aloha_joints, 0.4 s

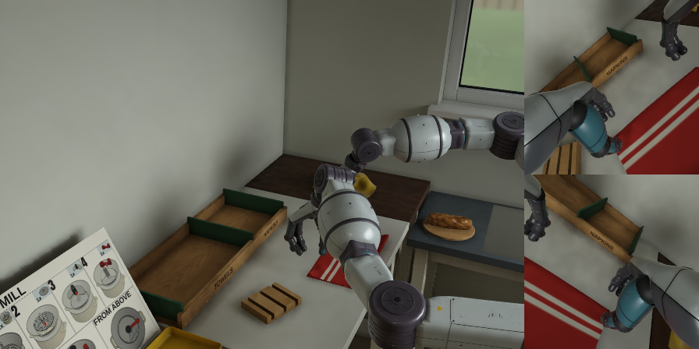R joints -31 141 66 77 96 -63 32, 923 -247 913, -22 -3 -98, 97 9 -22, 48, tips 21 24 153, 30 92 155, 6 92 155. L joints 123 20 -70 76 63 -90 45, 908 -3 913, -22 3 -98, -97 11 22, 48, tips 21 -24 153, 30 -92 155, 6 -93 155. Torso joints 254. Base. Camera 342 1371 1803, 43 -81 -41, -88 -48 1
[2.142, 0.354, -1.223, 1.327, 1.102, -1.562, 0.780, 0.40, 0.021, -0.024, 0.153, 0.030, -0.092, 0.155, 0.006, -0.093, 0.155, -0.542, 2.457, 1.146, 1.349, 1.667, -1.097, 0.556, 0.40, 0.021, 0.024, 0.153, 0.030, 0.092, 0.155, 0.006, 0.092, 0.155, 0.254, 0.000, 0.000, 0.000]

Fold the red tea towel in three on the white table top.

[2.087, 0.456, -1.240, 1.598, 0.888, -1.448, 0.952, 0.61, 0.021, -0.012, 0.153, 0.030, -0.105, 0.155, 0.006, -0.105, 0.155, -0.500, 2.322, 1.102, 1.625, 1.343, -0.886, 0.842, 0.62, 0.021, 0.011, 0.153, 0.030, 0.105, 0.154, 0.006, 0.105, 0.155, 0.255, 0.000, 0.000, 0.000]
